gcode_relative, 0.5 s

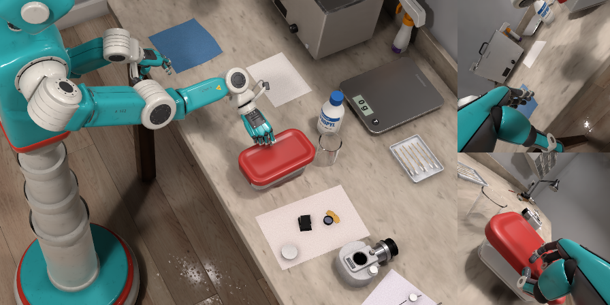R 460 -268 67, 16 -29 -94, 4 -95 30, 4, tips 13 20 72, 13 38 74, 4 30 41, -6 28 37, -14 27 33. L 300 -1 88, 0 0 -100, -100 0 0, 63, tips 10 8 81, 14 -69 82, 3 -70 83, -8 -70 80, -19 -69 68. Camera -127 -1023 1516, 29 45 -85, 88 -47 5

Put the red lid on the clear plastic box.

T1 G91 G1 X-0.4 Y-1.2 Z-1.0 A1.1 B0.5 C0.4 S11.2
T1 M100 (thumb) -0.7 -16.5 5.5
T1 M100 (index) -1.7 16.4 8.0
